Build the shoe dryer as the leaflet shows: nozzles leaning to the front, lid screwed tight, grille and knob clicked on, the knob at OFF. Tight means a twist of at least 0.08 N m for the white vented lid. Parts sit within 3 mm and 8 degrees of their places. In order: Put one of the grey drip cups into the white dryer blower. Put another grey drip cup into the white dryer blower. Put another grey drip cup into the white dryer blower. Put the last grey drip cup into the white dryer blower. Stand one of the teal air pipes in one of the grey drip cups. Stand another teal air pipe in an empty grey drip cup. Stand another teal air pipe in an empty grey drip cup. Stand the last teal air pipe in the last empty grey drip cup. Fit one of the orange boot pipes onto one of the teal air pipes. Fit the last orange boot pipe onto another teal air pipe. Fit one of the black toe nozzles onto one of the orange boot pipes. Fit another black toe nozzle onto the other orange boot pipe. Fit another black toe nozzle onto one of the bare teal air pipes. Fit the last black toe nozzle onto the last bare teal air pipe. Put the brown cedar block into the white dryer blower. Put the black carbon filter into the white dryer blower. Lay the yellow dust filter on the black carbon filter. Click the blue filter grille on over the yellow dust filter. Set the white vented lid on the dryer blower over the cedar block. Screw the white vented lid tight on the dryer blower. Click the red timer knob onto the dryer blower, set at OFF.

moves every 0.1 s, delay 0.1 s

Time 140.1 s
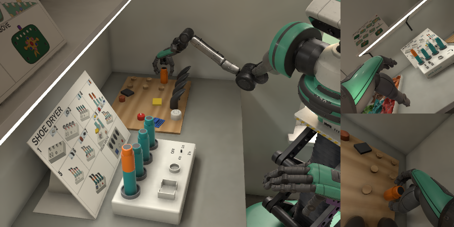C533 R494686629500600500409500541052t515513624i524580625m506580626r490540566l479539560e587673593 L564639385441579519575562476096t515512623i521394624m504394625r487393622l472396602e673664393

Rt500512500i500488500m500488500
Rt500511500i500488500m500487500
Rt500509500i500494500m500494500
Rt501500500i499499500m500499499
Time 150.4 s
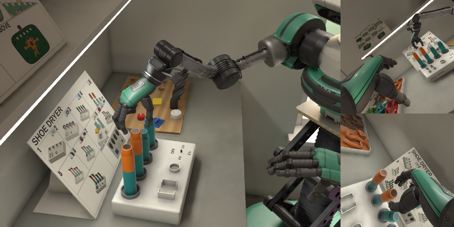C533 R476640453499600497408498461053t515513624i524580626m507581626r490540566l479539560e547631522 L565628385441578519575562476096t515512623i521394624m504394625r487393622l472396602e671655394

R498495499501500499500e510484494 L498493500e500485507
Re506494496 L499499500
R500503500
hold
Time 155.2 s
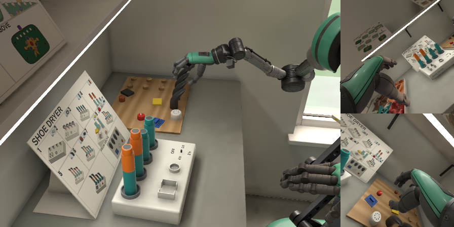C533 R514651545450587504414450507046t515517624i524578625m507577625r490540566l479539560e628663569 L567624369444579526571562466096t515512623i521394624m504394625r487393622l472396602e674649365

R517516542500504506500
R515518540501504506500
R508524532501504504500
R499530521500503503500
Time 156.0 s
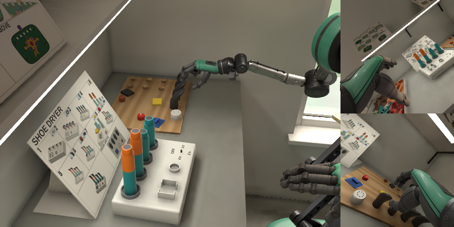C533 R519668568441580509421440513045t515517624i524577625m507577625r490540566l479539560e649666564 L567624369444579526571562466096t515512623i521394624m504394625r487393622l472396602e674649365

R498504500
hold
hold
hold
hold
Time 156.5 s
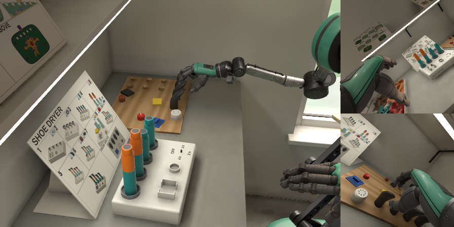C533 R518671568441580509421440513045t515517624i524577625m507577625r490540566l479539560e648667563 L567624369444579526571562466096t515512623i521394624m504394625r487393622l472396602e674649365

R498502501
R495505502
R492509502
R490511502
R490512502
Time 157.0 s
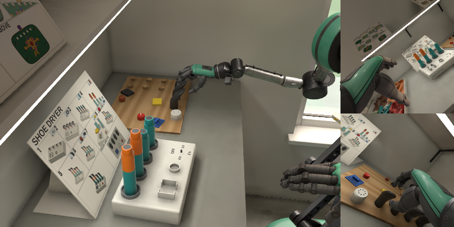C533 R516673569441580509421440513045t515517624i524577625m507577625r490540566l479539560e647667563 L567624369444579526571562466096t515512623i521394624m504394625r487393622l472396602e674649365

R490513502
R491512502500499500500
R493510502
R495507501
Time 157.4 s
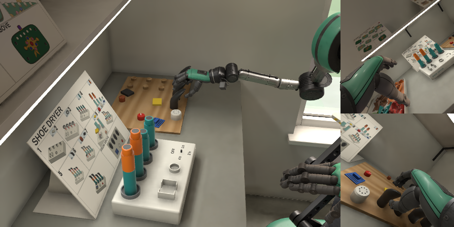C533 R512679570441580509421440513045t515517624i524577625m507577625r490540566l479539560e643668563 L567624369444579526571562466096t515512623i521394624m504394625r487393622l472396602e674649365

R497505500
R498502500
hold
hold
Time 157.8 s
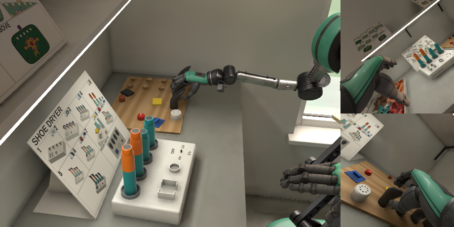C533 R510681570441580509421440513045t515517624i524577625m507577625r490540566l479539560e642668563 L567624369444579526571562466096t515512623i521394624m504394625r487393622l472396602e674649365

Rt500502500i500497500m500497500
Rt500508500i500492500m500491500
Rt500512500i500488500m500488500
Rt500511500i500488500m500488500
Rt500511500i500488500m500489500
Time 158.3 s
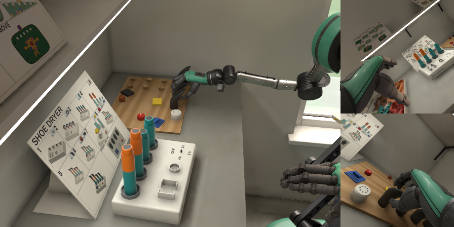C533 R510681570441580509421440513031t515523624i524569626m507569625r490540566l479539560e642668563 L567624369444579526571562466096t515512623i521394624m504394625r487393622l472396602e674649365

Rt500509500i500494500m500494500
Rt500503499i500498499m500498499
Rt501511496i499495498m499495497r500500498l500500498
Rt502519493i498491496m499491495r500500497
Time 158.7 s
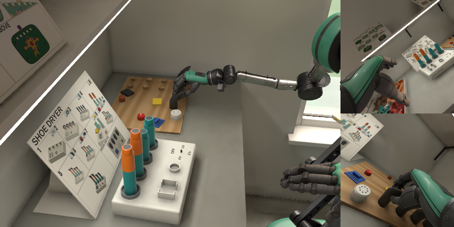C533 R510681570441580509421440513019t515529625i524562626m507562626r490540566l479539560e642668563 L567624369444579526571562466096t515512623i521394624m504394625r487393622l472396602e674649365

Rt502521492i498490496m499490495l501500497
Rt502521493i498488496m500489495r500500497
Rr500500497l501501497
R500497500r500500497
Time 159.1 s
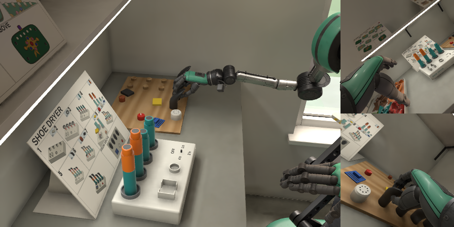C533 R510681570441580509421440513017t515530624i524562625m506561625r490540563l479539557e642668563 L567624369444579526571562466096t515512623i521394624m504394625r487393622l472396602e674649365

R501493500r500500497l500500498
R501485500r500500497l500500498
R500479499
R499470497r500501498l500501498
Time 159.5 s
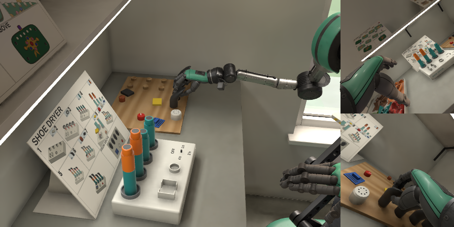C533 R511678570441580509421440513017t515530624i524561625m507561625r490540560l479540554e642667564 L567624369444579526571562466096t515512623i521394624m504394625r487393622l472396602e674649365

R498465492
R496463483500501500500e485500501
R494464474500502500500t502522493r500501498l500501499e479502496
R492465469e474503492
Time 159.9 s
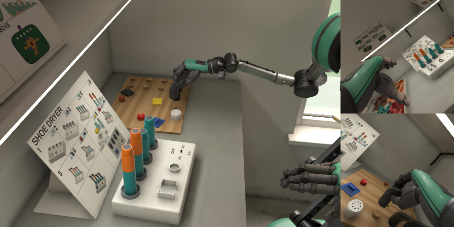C533 R510665567441580509421440513017t515530624i524561625m507561625r490541558l479540552e638666565 L567624369444579526571562466096t515512623i521394624m504394625r487393622l472396602e674649365

R490465468500501500500e470502490
R490465468500502500500r499502499l500501499e468500491
R491465468
R491466467499501500500
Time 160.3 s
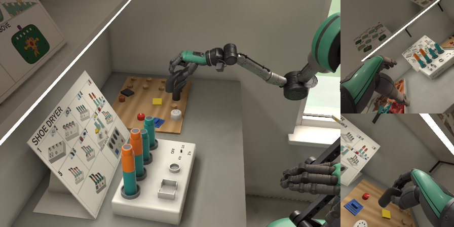C533 R506650553441580511421440515016t515530624i524561625m507561625r490542556l478542551e626667562 L567624369444579526571562466096t515512623i521394624m504394625r487393622l472396602e674649365

R490467467499501500500
R489468466
R489469466500501500500
R489471464500502500500
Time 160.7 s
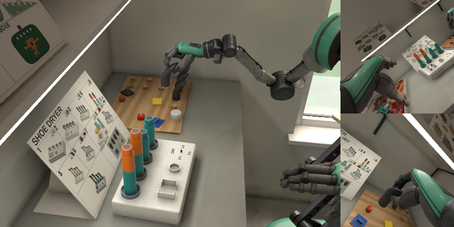C533 R501636539441580511421440517016t515530624i524561625m507561625r490543556l478542551e610664557 L567624369444579526571562466096t515512623i521394624m504394625r487393622l472396602e674649365

R490474462
R492478460
R493482459499500501500
R492486456
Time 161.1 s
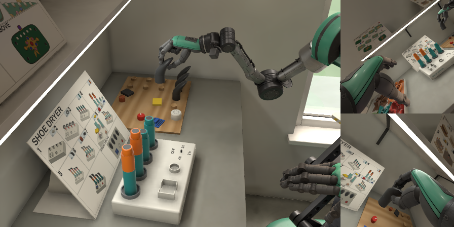C533 R497625524442580512422441518016t515530624i524561625m507561625r490543556l478542551e595659549 L567624369444579526571562466096t515512623i521394624m504394625r487393622l472396602e674649365

R491490454
R490494453500500500500
R490498454t503522493
R490499454
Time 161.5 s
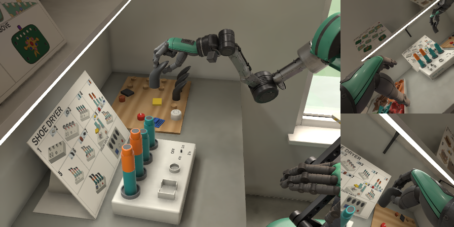C533 R492621505442580512422440519016t515530624i524561625m507561625r490543556l478542551e586655536 L567624369444579526571562466096t515512623i521394624m504394625r487393622l472396602e674649365

R491499454
R491499453
R492499453e490486470
R493498453e490483472
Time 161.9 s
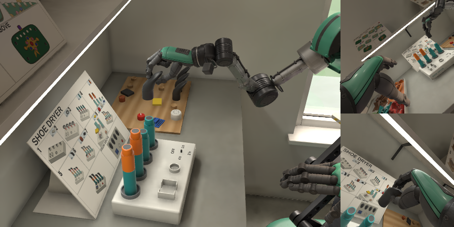C533 R488621485442580512422441519016t515530624i524561625m507561625r490543556l478542551e582651522 L567624369444579526571562466096t515512623i521394624m504394625r487393622l472396602e674649365

R493498453e489478477
R492498453e487473481
R491499454e485469483
R491500455e489469479
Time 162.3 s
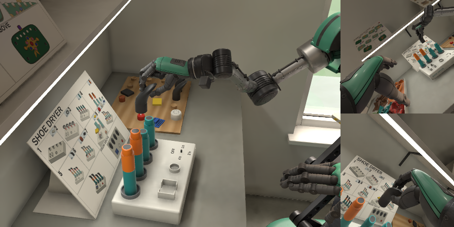C533 R484620465442580512422440519016t515530624i524561625m507561625r490543556l478542551e577642512 L567623368444579526571562466096t515512623i521394624m504394625r487393622l472396602e674649365

R491499456e496471471
R491499457e501473465
R492500460
R493502465
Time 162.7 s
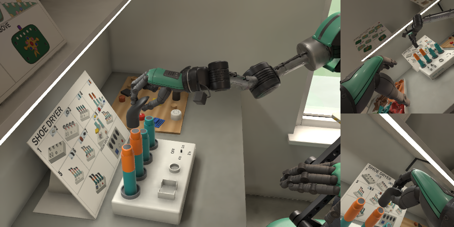C533 R480620447442580513422440519016t515530624i524561625m507561625r490543556l478542551e574629500 L567624369444579526571562466096t515512623i521394624m504394625r487393622l472396602e674649366

R494503471
R496509481e503482486
R498513490e499491497
R499512498e498498502
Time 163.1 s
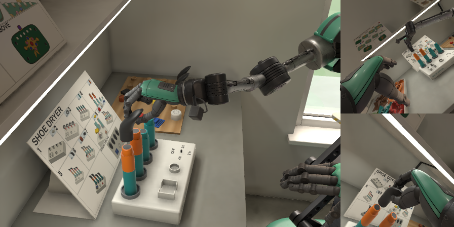C533 R477622434442580512422440519016t515530624i524561625m507561625r490543556l478542551e576619489 L567624368444579526571562466096t515512623i521394624m504394625r487393622l472396602e674649365

R500509500e498501502
R500503500e499500501
Re499500500
hold
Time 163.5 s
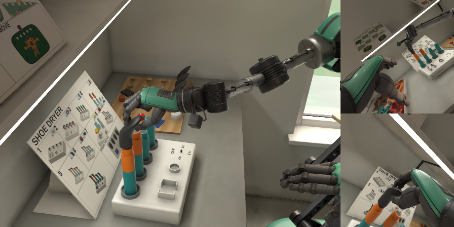C533 R477626434441580512422440519016t515530624i524561625m507561625r490543556l478542551e576619490 L567624369444579526571562466096t515512623i521394624m504394625r487393622l472396602e674649366

Rt504522493m498489496
hold
R500500502500501499500
R501501502499501499500
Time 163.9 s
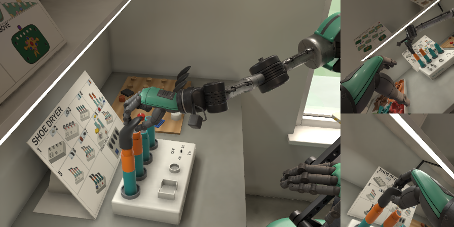C533 R477626433441580512422440519016t516530624i524562625m506561625r490543556l478542551e576619490 L567624369444579526571562466096t515512623i521394624m504394625r487393622l472396602e674649366

R501502501e497499504
R501503501e497498504
R500502501500500499500t502522492m500491496e498499502
R500503501
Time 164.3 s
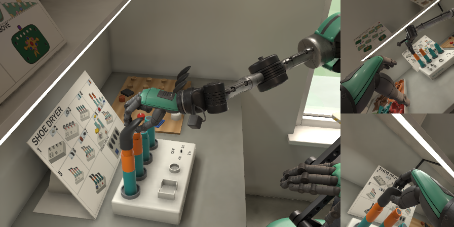C533 R477627434442581512422441520016t516530625i524562625m505560625r490543556l478542551e575618491 L567624368444579526571562466096t515512623i521394624m504394625r487393622l472396602e674649366

R500505500
R500504500
R500504500
R500505500
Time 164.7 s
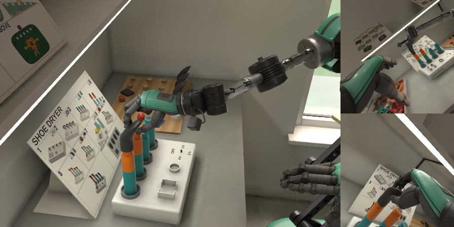C533 R477628434443581512421442520016t516530624i524562625m506560625r490543556l478542551e575619491 L567624368444579526571562466096t515512623i521394624m504394625r487393622l472396602e674649365

R501505500
R501505500
R500505501t501521492
R500505501
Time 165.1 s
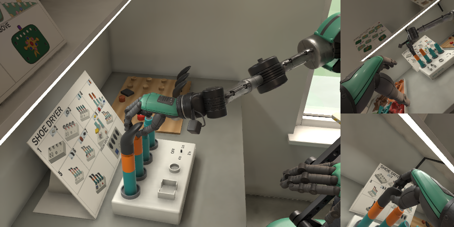C533 R477631434443581512421442521016t516530624i524562625m506560625r490543556l478542551e575620492 L567624368444579526571562466096t515512623i521394624m504394625r487393622l472396602e674649365

R500504501
R501503500
hold
hold
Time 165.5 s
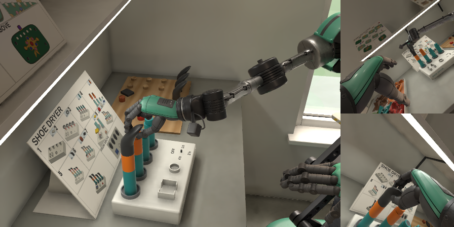C533 R477632434443581512421442520016t516530624i524562625m506561625r490543556l478542551e575621492 L567624369444579526571562466096t515512623i521394624m504394625r487393622l472396602e674649365

hold
Rt501516495i499492497m500492497
Rt500505499i500497499m500497499
Rt500499500i500501500m500501500
Rt500499500i500501500
Rt500498500i500502500m500502500
Rt500498500i500502500m500502500
Rt500494500i499506500m500507500r500499501l500499501
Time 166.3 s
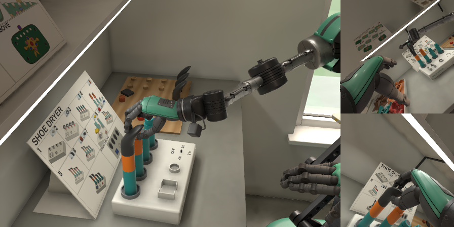C533 R477632434443581512421442520020t515528624i524564625m506563626r490543556l478542551e575621492 L567624369444579526571562466096t515512623i521394624m504394625r487393622l472396602e674649365

Rt500490500i499511500m500512500r500499502l500500503
Rt500491500i500511500m500512500r500498506l500499504
Ri500507500m500507500r500499504l501498506
hold
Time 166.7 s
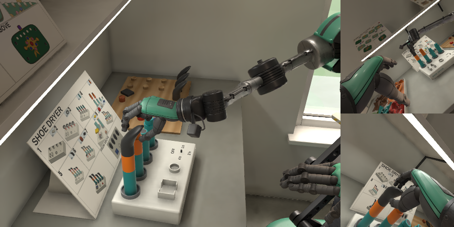C533 R477633434443581512421442520040t515520624i523574625m506574626r490541558l478542553e575621492 L567624369444579526571562466096t515512623i521394624m504394625r487393622l472396602e674649365

Rr500498503l500499502
Rr500498503l500500502
Rr500499503
hold
Rr500501501
Rr500501501l501499501
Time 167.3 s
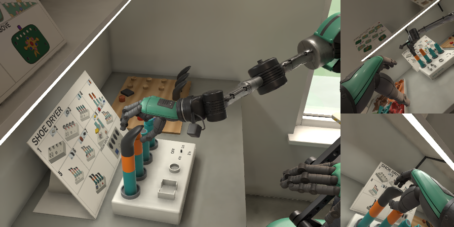C533 R477633434443581512421442520044t515517624i523576625m506576626r490540565l478540559e575621492 L567624369444579526571562466096t515512623i521394624m504394625r487393622l472396602e674649365

Rr500501501
R503495500r500500501
R508488499r500500501
R517477499
R523471502
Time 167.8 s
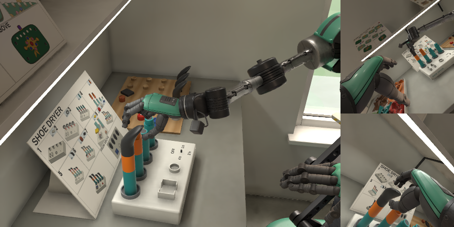C533 R479629434443581512421442521044t515517624i523576625m506576626r490540566l479539560e575621492 L567624368444579526571562466096t515512623i521394624m504394625r487393622l472396602e674649365

R522475516
R517485532
R511494544e490518543
R507500548e493517545
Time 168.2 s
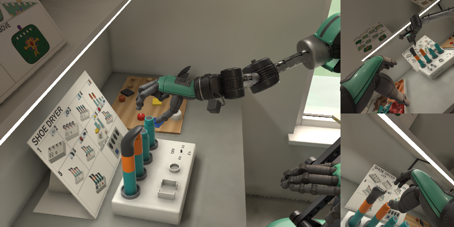C533 R488620442443581511421442520044t515517624i523576625m506576626r490540566l479539560e572625501 L567624368444579527571562466096t515512623i521394624m504394625r487393622l472396602e674649365

R506503549e496516545
R507504549
R507505549
R506504549
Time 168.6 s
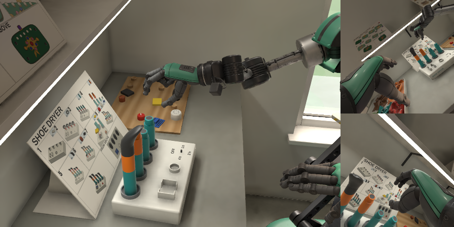C533 R491621462443581511422441520044t515517624i523576625m506576626r490540566l479539560e571633520 L567624369444579526571562466096t515512623i521394624m504394625r487393622l472396602e674649365

R505505549
R506505549e509506546
R506505549e511503546
R506504549e514501545
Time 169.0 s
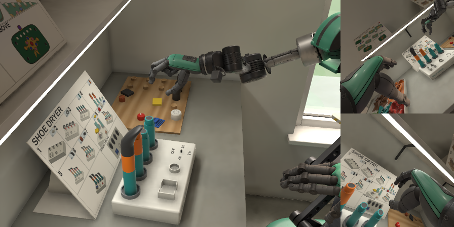C533 R494623482443581511422441520044t515517624i523576625m506576626r490540566l479539560e574637539 L567624369444579526571562466096t515512623i521394624m504394625r487393622l472396602e674649365

R507504548e517499545
R509504548
R510505548
R511506548
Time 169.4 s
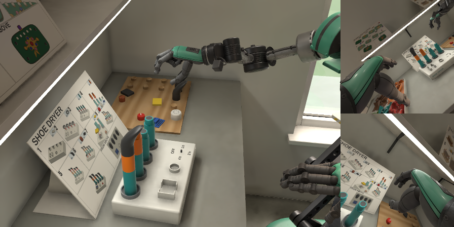C533 R498625503443581512421442520044t515517624i523576625m506576626r490540566l479539560e581637558 L567624369444579526571562466096t515512623i521394624m504394625r487393622l472396602e674649366

R511508548500500500500
R511510546e533469550
R509509537501499500500
R508508529
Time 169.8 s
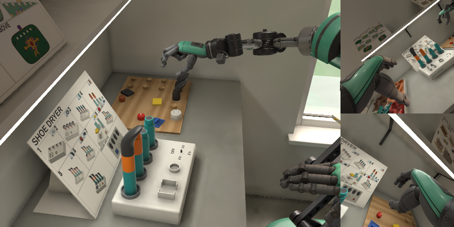C533 R502629522442581511422441520044t515517624i523576625m506576626r490540566l479539560e595629579 L567624369444579527571562466096t515512623i521394624m504394625r487393622l472396602e674649366

R507507521e519446525
R507508519500499500500e517423517 Le500501500
R509512528e523412510
R513515540500499500500e530422503
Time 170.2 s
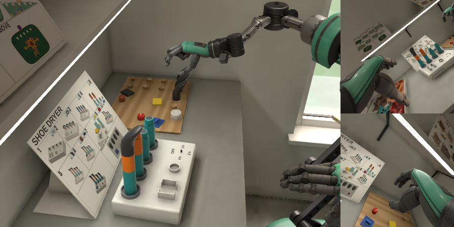C533 R505633531442580511422441518044t515517624i523576625m506576626r490540566l479539560e603605590 L567624369444579526571562466096t515512623i521394624m504394625r487393622l472396602e674649365

R515518545e531442499
R516519545500499499500
R515519542
R514518541501499500500
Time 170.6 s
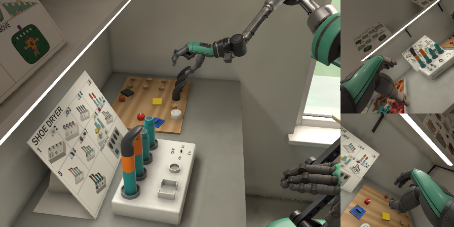C533 R512641549442581510421441517044t515517624i523576625m506576626r490540566l479539560e616579590 L567624369444579526571562466096t515512623i521394624m504394625r487393622l472396602e674649365

R515519541501499500500
R516518542501499500500
R516518542500499500500
R516519542500499500500
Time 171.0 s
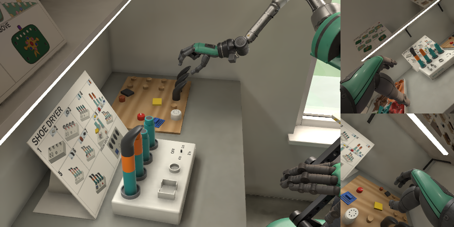C533 R519649567441580510421440515044t515517624i523576625m506576626r490540566l479539560e625573590 L567624369444579526571562466096t515512623i521394624m504394625r487393622l472396602e674649365

R515521542501499500500
R512523540501499500500e508506504
R504527531500499500500
R496531520
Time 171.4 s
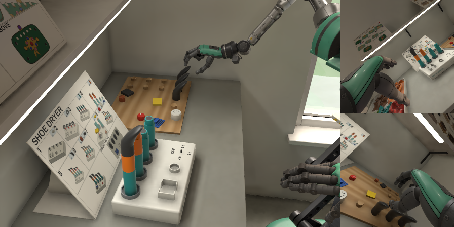C533 R524658584441580509421440513044t515517624i523576625m506576626r490540566l479539560e631575592 L567624369444579526571562466096t515512623i521394624m504394625r487393622l472396602e674649365

R491529510
R490523505501500500500
R493515501
R496509500
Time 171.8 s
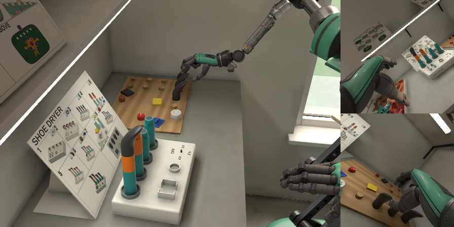C533 R521669588441580509421440512044t515517624i523576625m506576626r490540566l479539560e625583594 L567624369444579526571562466096t515512623i521394624m504394625r487393622l472396602e674649365

R499504500
hold
R500500500
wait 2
R498502500
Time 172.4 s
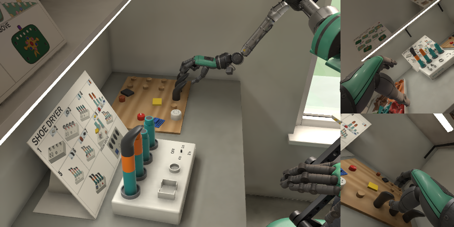C533 R520671588441580509421440512044t515517624i523576625m506576626r490540566l479539560e623586594 L567624369444579526571562466096t515512623i521394624m504394625r487393622l472396602e674649365

R496506500
R493510500
R492512501
R491513501
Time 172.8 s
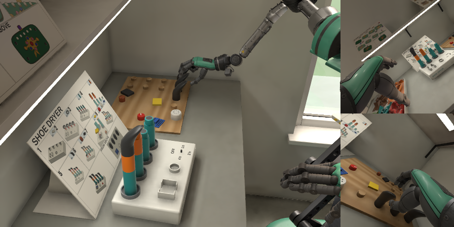C533 R519673588441580509421440512044t515517624i523576625m506576626r490540566l479539560e622588595 L567624369444579526571562466096t515512623i521394624m504394625r487393622l472396602e674649365

R491514500
R491512500
R492510500
R495506500
